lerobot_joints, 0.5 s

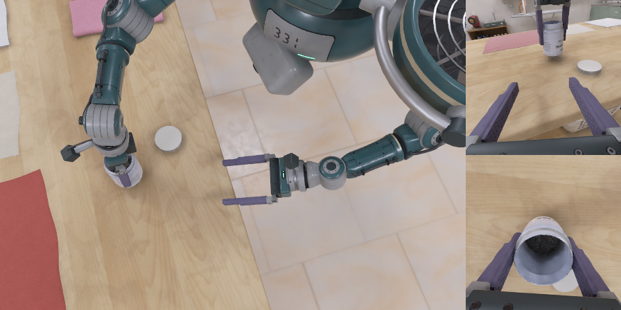R joints 55 36 -56 73 55 -91 -109, 419 -251 72, 7 -6 -100, -69 -73 0, 68. L joints 6 29 -44 95 102 -20 99, 336 -24 73, 47 -85 -26, -88 -48 0, 80. Torso joints 670. Camera 577 110 968, -32 -16 -93, -47 88 1
{"right_j1.pos": 55.0, "right_j2.pos": 35.7, "right_j3.pos": -55.7, "right_j4.pos": 72.9, "right_j5.pos": 55.0, "right_j6.pos": -90.5, "right_j7.pos": -108.8, "right_grip.pos": 84, "left_j1.pos": 6.2, "left_j2.pos": 29.5, "left_j3.pos": -44.3, "left_j4.pos": 94.9, "left_j5.pos": 101.9, "left_j6.pos": -19.8, "left_j7.pos": 99.3, "left_grip.pos": 100, "t1.pos": 670.0}

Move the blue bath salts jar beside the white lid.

{"right_j1.pos": 53.3, "right_j2.pos": 23.7, "right_j3.pos": -59.8, "right_j4.pos": 81.3, "right_j5.pos": 49.8, "right_j6.pos": -96.3, "right_j7.pos": -90.7, "right_grip.pos": 65, "left_j1.pos": 6.2, "left_j2.pos": 29.4, "left_j3.pos": -44.3, "left_j4.pos": 94.8, "left_j5.pos": 101.9, "left_j6.pos": -19.8, "left_j7.pos": 99.3, "left_grip.pos": 100, "t1.pos": 670.1}
